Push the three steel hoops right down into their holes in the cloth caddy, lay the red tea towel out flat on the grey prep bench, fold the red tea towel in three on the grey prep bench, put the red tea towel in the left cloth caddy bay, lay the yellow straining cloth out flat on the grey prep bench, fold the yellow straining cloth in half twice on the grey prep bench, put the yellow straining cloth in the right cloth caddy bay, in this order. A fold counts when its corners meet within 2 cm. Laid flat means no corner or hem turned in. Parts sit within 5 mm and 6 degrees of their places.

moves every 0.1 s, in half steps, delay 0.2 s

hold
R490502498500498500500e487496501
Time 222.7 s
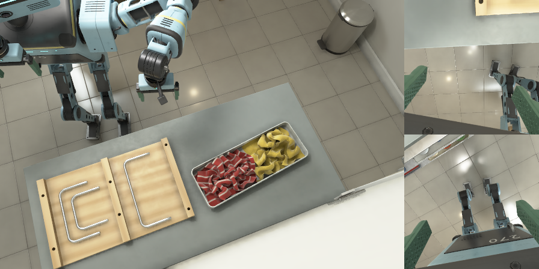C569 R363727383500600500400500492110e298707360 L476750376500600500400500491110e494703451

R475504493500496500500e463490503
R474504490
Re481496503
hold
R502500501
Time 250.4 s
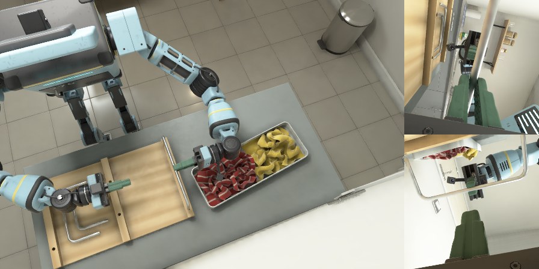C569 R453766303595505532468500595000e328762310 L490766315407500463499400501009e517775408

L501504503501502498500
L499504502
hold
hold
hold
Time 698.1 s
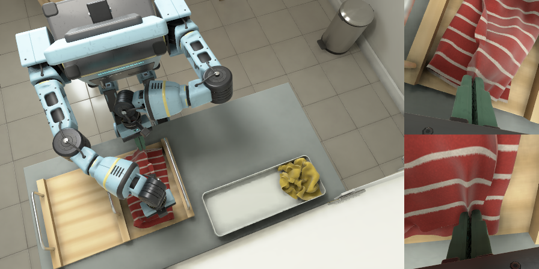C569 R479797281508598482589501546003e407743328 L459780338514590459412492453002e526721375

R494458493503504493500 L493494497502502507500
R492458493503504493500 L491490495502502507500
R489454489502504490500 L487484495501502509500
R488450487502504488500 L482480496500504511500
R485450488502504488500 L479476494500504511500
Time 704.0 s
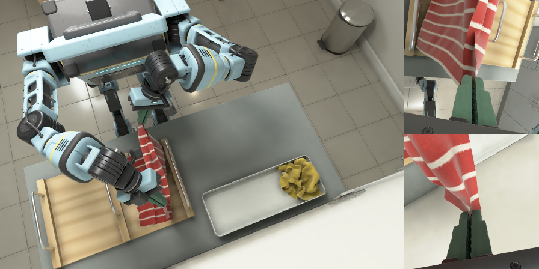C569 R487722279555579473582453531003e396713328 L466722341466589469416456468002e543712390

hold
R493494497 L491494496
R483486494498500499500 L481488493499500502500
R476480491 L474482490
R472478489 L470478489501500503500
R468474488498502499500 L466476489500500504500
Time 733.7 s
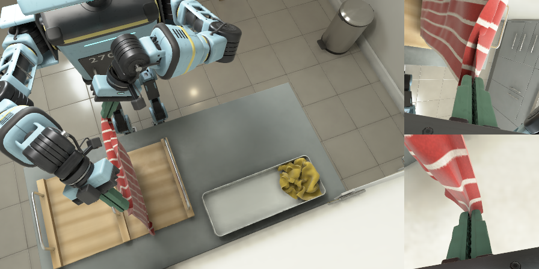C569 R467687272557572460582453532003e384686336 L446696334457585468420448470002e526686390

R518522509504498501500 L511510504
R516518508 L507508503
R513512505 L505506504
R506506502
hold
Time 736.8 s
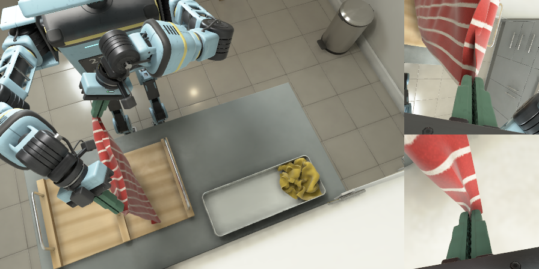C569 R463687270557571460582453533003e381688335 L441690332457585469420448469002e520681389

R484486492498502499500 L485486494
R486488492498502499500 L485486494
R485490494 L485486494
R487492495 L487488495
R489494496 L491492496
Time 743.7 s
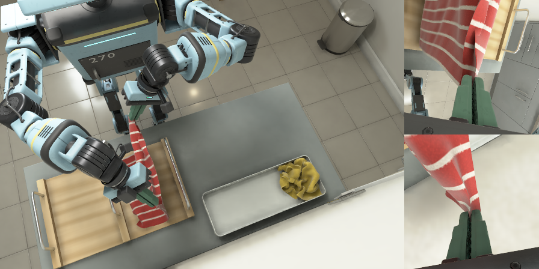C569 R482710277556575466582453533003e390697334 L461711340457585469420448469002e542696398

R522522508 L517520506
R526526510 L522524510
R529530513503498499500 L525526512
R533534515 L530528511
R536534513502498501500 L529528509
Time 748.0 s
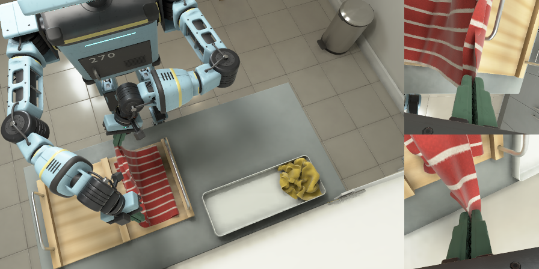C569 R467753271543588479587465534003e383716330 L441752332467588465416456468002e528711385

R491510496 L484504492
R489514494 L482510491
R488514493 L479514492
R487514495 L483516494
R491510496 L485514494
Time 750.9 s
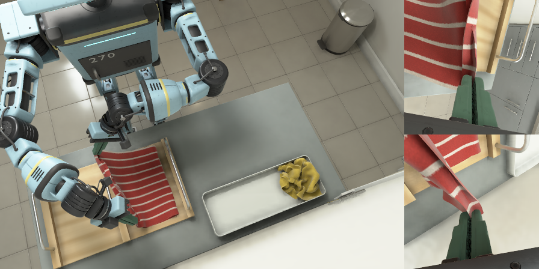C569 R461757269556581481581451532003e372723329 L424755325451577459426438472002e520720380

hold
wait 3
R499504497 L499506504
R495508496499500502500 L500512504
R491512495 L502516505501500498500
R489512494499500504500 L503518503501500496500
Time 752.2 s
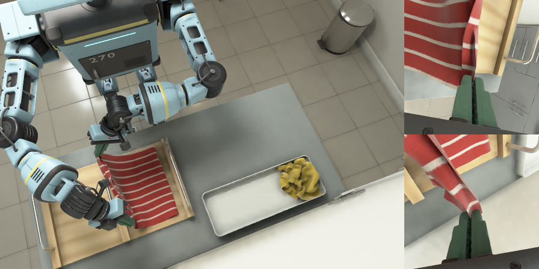C569 R458761268552583481583455533003e371724329 L424760326454579460425441471002e519722380

R488518493498500506500 L506532500504498491500
R493516497497500507500 L509530504504500491500e494498498
R499512502497500507500 L513526505504500491500
R509508505 L521514508502498490500
R515508506499500502500 L524508509500498487500
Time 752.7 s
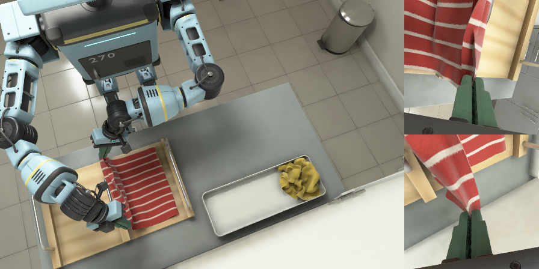C569 R455766266547586479586461534003e371724329 L426769326460583462420448470002e518724379

R519506507499500502500 L528506511501498485500
R522508508499500504500 L528508511502498484500
R524512509 L528512511501498485500
R526518510499500502500 L526516510500498487500
R526526510499500504500 L525520507500498487500
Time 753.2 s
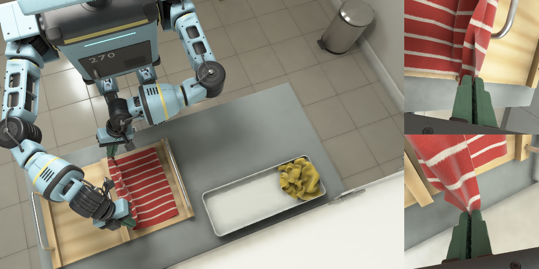C569 R459768268544587478587464534003e375725329 L432772329471588463415458468002e519721380

R528528511499500504500 L521522506500498487500
R526526510499500504500 L521522506500498487500
R524522511 L521520508500500487500e500492500
R522520510499500504500 L519518507500500487500
R520518510 L517516506500498489500
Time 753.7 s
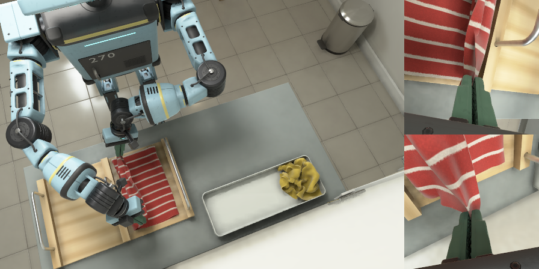C569 R466774271542588478588467535003e382727330 L439777331482591463411469466002e520721380

R515516506 L513512505500498494500
R509512504 L509508504
R506506502 L506506502
hold
R500500500
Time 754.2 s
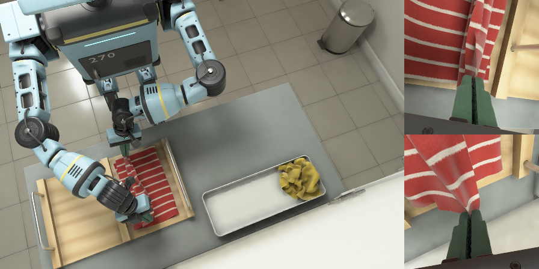C569 R471778273540589477588469535003e386728331 L443781332489592463410475465002e520720380

hold
R498500499
R494494498 L497496497
R488488498 L495492496499500502500
R482480496501500498500 L493490497499500504500
R479476492 L491490496500502506500
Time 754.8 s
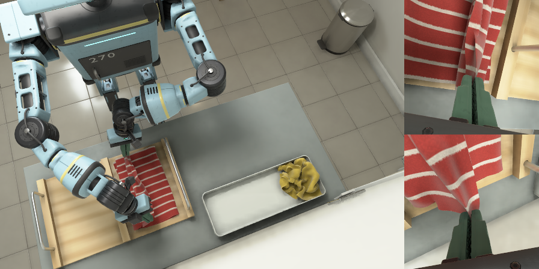C569 R470778273540589477588469535003e386728331 L443781332489592463410475465002e520720380

R479470492501500496500 L489488496501502509500
R477468493501500496500 L487486495500500511500
R473466492501500496500 L483484494498500510500
R473464492502500494500 L483486494499502508500
R479466494 L487488495500502506500
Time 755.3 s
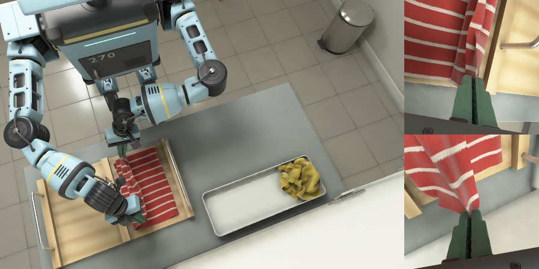C569 R464771271543588478587466534003e380726330 L440778331482591462411468466002e521720380

R486470497501500498500 L489488494500500506500
R496474500501500498500 L493490495500500506500
R503480503 L498496499
R512488507 L504500501
R521496508 L507504503501500498500
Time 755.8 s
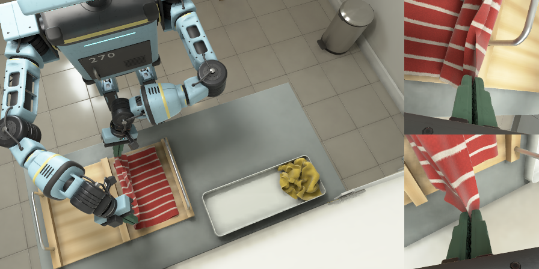C569 R460762270546587479586463534003e375723329 L437775330476590462413463467002e521721380

R526504510499500502500 L513510505500500496500
R530510511 L514512508500500494500e506494502
R532516512499500502500 L516514508498498493500
R526522510497500501500 L517514506499498491500
R527528508 L519518507500498489500
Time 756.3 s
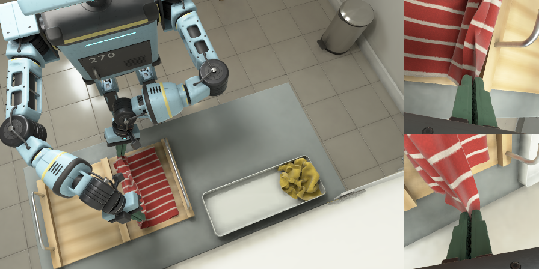C569 R467763273545587479587464534003e379722329 L440777331479590462412466467002e522721381

R525530507 L516518508500498489500
R527530508499502502500 L516518508500498489500
R524526509497502501500 L515516506500500489500
R522524508 L513516505500500489500
R519522505 L511514506499498491500
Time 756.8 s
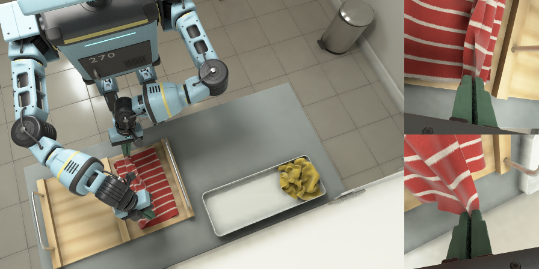C569 R473770275544587478587465534003e385725330 L444781333488591461410473465002e522720381

R515518506 L507510505
R511512504 L506508502499500497500
R506506502 L506504502
hold
L500500500
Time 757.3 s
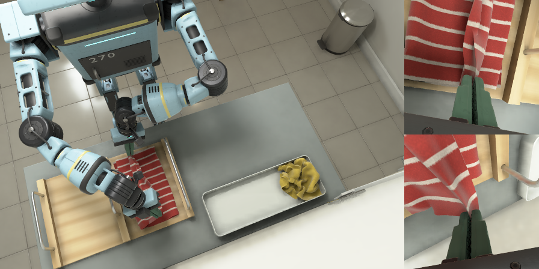C569 R478775277544587477587465534003e389727332 L447784334494592460409479465002e522721381

R500500500
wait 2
R504506501 L504502501
R507512503 L507506503501500498500
R511516504 L509510504500498496500
R513518505 L511512504498496495500
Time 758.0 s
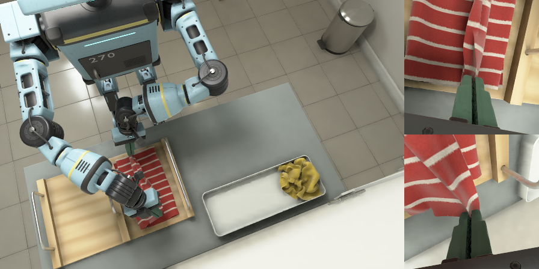C569 R479776277544587477587465534003e390728332 L447785334494592460409479465002e522721381

R515522506 L513514505498496493500e498496499
R517526506501500498500 L516516504497496492500
R518528509 L516518504497498492500
R517532506 L517524506498496493500
R517530506 L517520506498496493500
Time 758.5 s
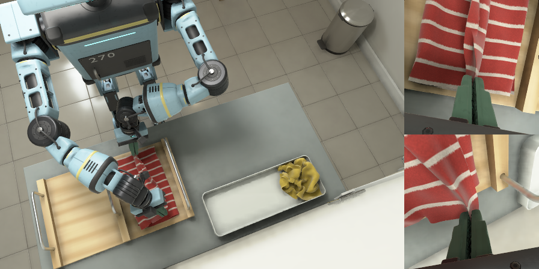C569 R483782278544587477587464534003e394730333 L451788335501591458409484463002e522721381

R516532504 L515520506499496491500
R514532503 L515518506499498491500
R511530504 L514516503500498494500
R507526503 L516516504500496494500
R507522503 L513514505500496494500
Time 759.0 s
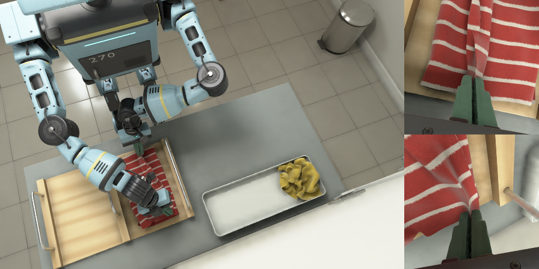C569 R487791280544587477587464534003e399734336 L455794337509590457409490460002e522723381

R506518500 L507510505500498496500
R506512502 L506508502
R504508501
hold
hold
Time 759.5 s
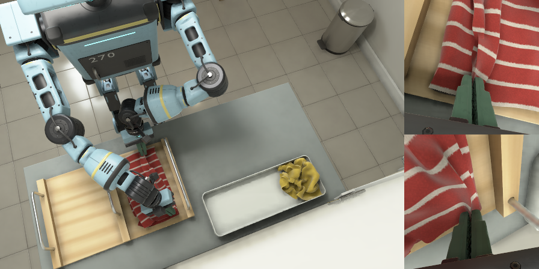C569 R489795281545587477587464534003e403737338 L458796338513589457409493458002e522724381

hold
hold
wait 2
L502498501498498499500
L501494503496496499500
L501488503494492498500e493488495
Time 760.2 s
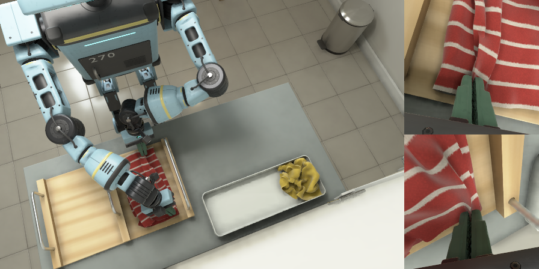C569 R489796280544587477587464534003e403737338 L458797338513590458409493458002e522725381

L501484503493490497500
L507490503493492495500
L513496505495494496500
R500500500 L511500504
hold
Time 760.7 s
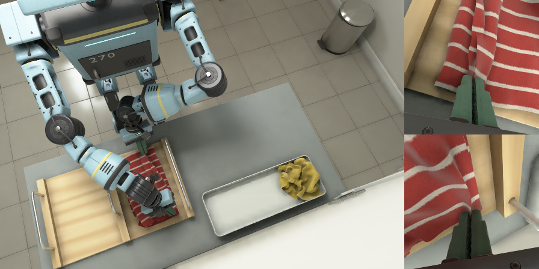C569 R489796280544587477587464534003e403737338 L459794338518587454412493453002e521723380

hold
hold
hold
R502494501 L500502500493494502500
R502490501 L501506503488488504500
R504488500 L499512502490492503500
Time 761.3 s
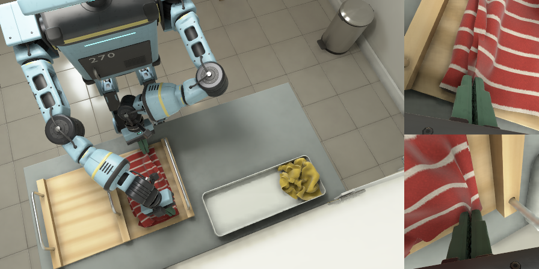C569 R489796280544587477587464534003e403737338 L460794339519586453413493451002e521723381

R504490500 L498514499
R503498499 L498514499
R499510497 L498512499
R499516497 L498510499
R498514499 L497508497
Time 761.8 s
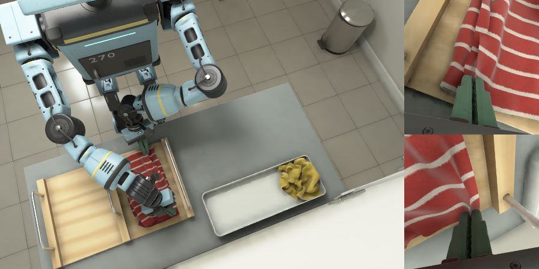C569 R489794280544587477587464534003e404736338 L460797339520584449415489448002e520726381

R496512499
R496510499500500500514 L500504500500498500515
R500504500501500498505 L501504503500500500505
R503498503500500500506 L503504503
R503498503 L505504504501500503505
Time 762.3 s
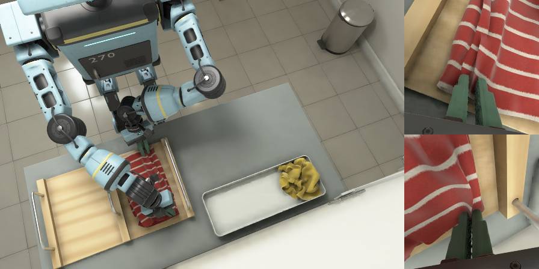C569 R489797280545587477587464534010e404738339 L459798338521583449416488447012e520727380

R506498502498500499504 L507504505501500503511
L507504505
R504498500 L507502503501500498516
L507502503
R504498501 L507504505500498500508
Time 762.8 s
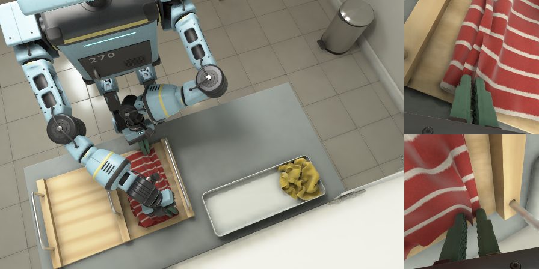C569 R490797280545586477587464534013e404738339 L460798339520584449415488448009e521727381

L507504505
R502500501500500500505 L505506504502500501500
L505506504
R501500498500500500496 Le501494498
R501496498 L503502503
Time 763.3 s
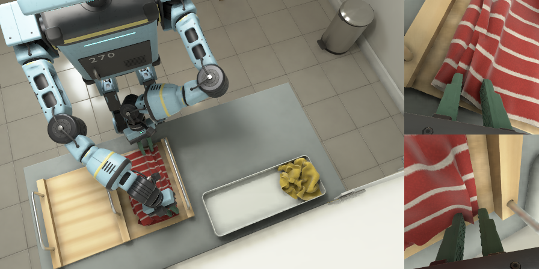C569 R490796281545586477587464534018e404738339 L461798340520583449416488448024e522727382

R498490499 L501496503
R494482498 L502488501
R491480496 L503480499
R488474493 L503472499
R488470493502500501504 L500468500500500500504
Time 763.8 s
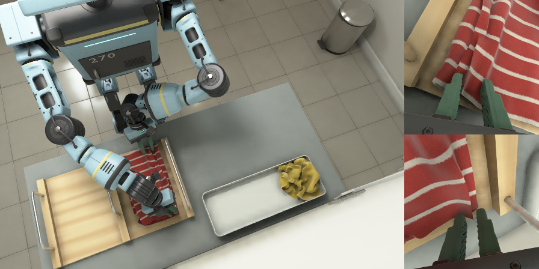C569 R490794280545586477587464534015e403737338 L462797340520584449416488447025e523726381

R486474492501500503500 L494474498504504501500
R480480490500500506512 L487478495509506504500
R475476488501498509500 L479476494513510505500
R471468487500498511515 L472472494517512506500
R473472488501500509500 L476476495515512506500e496478499
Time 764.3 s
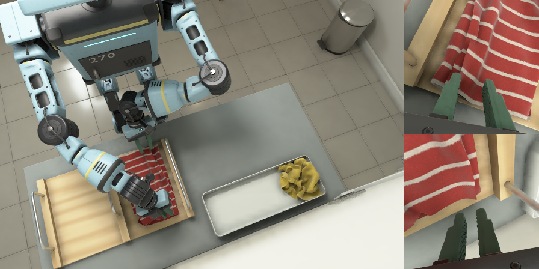C569 R485787278542588477588467534015e400733336 L460789340517586452414489450029e524722382

R480482490500500506500 L484482496511508506500
R489490494 L493490497505504504504
L498498499502502501500
hold
L500500500500500500497
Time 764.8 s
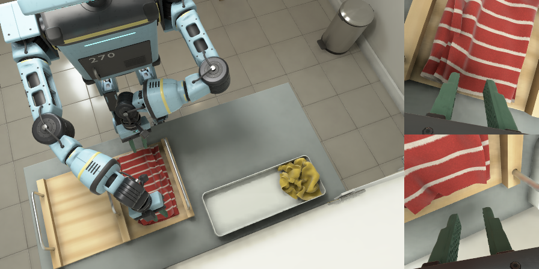C569 R480781275537590477589472535030e398729334 L456784339510591460411490455032e523718381

hold
hold
R502498501 L502500501
R500496500 L503498499
R500496500e490500486 Le503506493
Re483508477 L500498500e505514487
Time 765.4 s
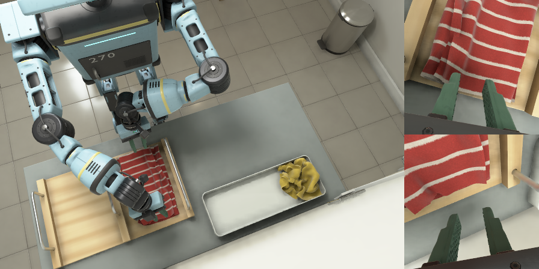C569 R480781275537590477589472535030e398728334 L456784339510591460411490456030e523718381

R498502499e483518472 Le506522483
Re483516472 L499492497498500499500e506520483
Re485522473 Le506526483
Re486524475 L500498500e506530483
R502496501e491524479 Le506528485
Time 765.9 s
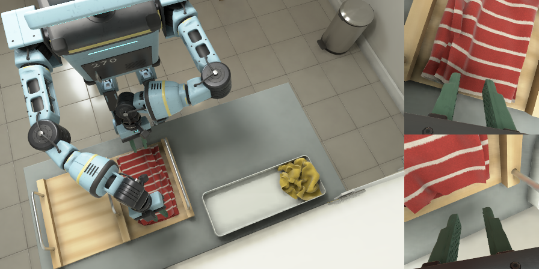C569 R480781275537590477589472535030e394731329 L456784339510591460411490456030e525722378

R500498500e494522483 L500498500e503526486
R500500500e495522485 L500500500e502524488
Re498520489 Le502522490
R500502500e499518491 L500502500e501518492
Re500512494 Le500512494
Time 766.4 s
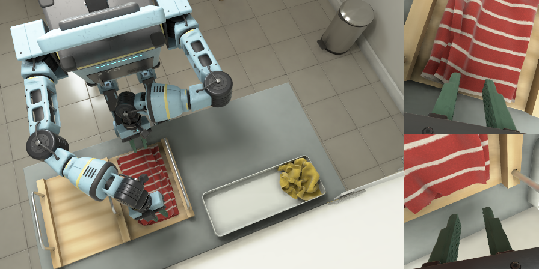C569 R480781275537590477589472535030e391738324 L456784339510591460411490456030e526729375

R500504500
hold
hold
hold
hold
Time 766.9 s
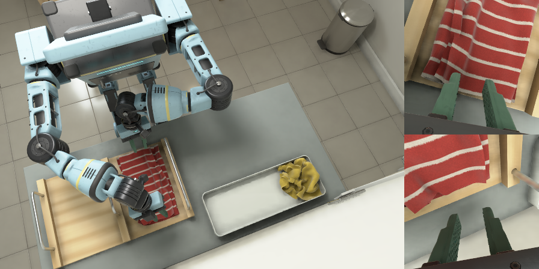C569 R480781275537590477589472535030e391741322 L456784339510591460411490456030e527732374

hold
R489500494504498500503 L497502501502500501505
R479498488509498499508 L495500502502502501508
R469494480513498499500 L490496503501502503500
R466492477516496497506 L489492507501502503505
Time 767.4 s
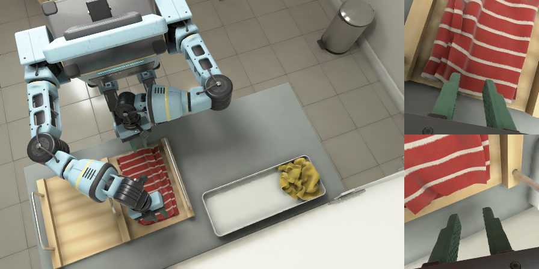C569 R480781275537590477589472535030e391741322 L456784339510591460411490456030e526732374

R464492478517494496500 L489492507503502503500
R463496480517494496503 L487494506503504503505
R463502480515496493500 L485494505500504504500
R467506481513498488504 L488494504500504504505
R468508482512498485500 L488494504503502503500
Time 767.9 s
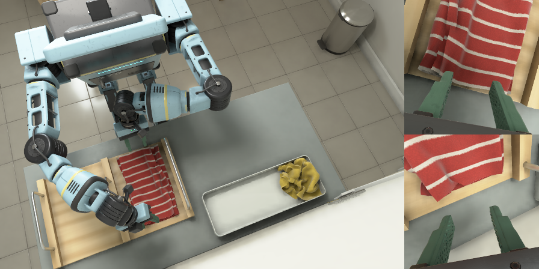C569 R470779269541591493587464534047e389741322 L453782340506592462410489458048e526732373

R471512485511498483504 L487494506503502503505
R475514486511498483500 L487494506501504503500
R477516487510500485500 L487494506501504503500
R481514488507500488500 L488494504501502503500
R483512489505498491500 L490496503501502503500
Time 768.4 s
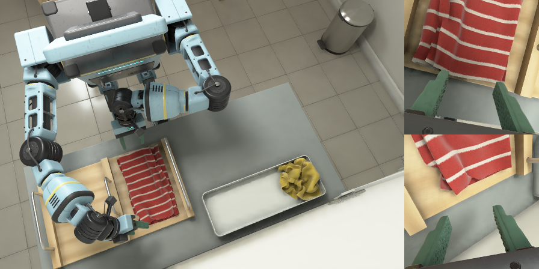C569 R462782265553585504580448531055e383745321 L449781341502593463409486460058e525732373

R489506494502498494500
R498502499501500498504 L500500500502500501505
R500500500
R500500500500500500497
L500502500500500500497
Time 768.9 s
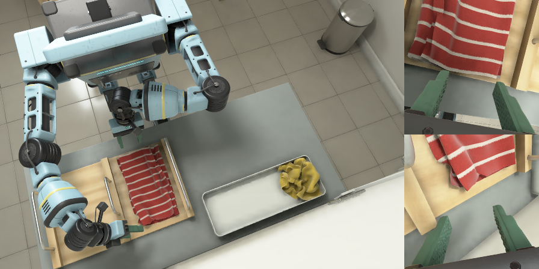C569 R458784263559580508576441529059e381748321 L447780342500593464409485462058e524732372

hold
L500500500
hold
hold
R507500505498500506505
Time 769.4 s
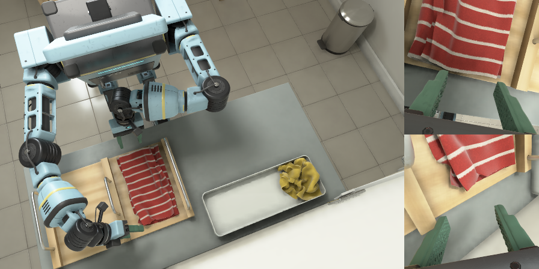C569 R458784263559580508576441529059e381748321 L447780342500593464409485462060e524732372

R515500510498500512515
R522502515496500518500
R523504517494500521509
R523504519493498523500
R525502520493498523510
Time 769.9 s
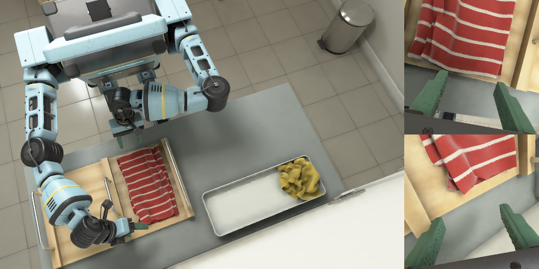C569 R461784265553585506580448530071e384746321 L447780342500593464409485461060e524732372

R526506523493500523500
R528508523493500523506
R524512522494498521500
R518518520494498515500
R515524516497500507500
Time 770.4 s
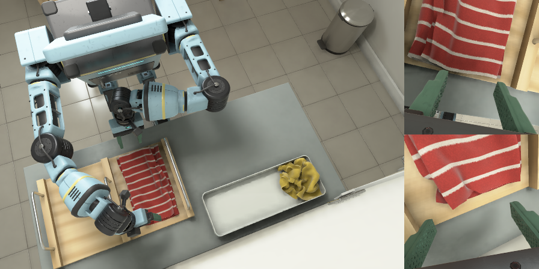C569 R467786270535594502588466533096e395742323 L447780342500593464409485461060e524732372

R511528515
R507526511
R502524507
R499522502
R498520499
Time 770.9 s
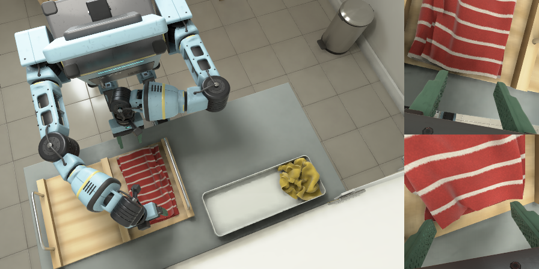C569 R471792275526597499591476535096e398744324 L447780342500593464409485462060e524732372

R498516499
R499512502
R500508500
R501506498
R501508498
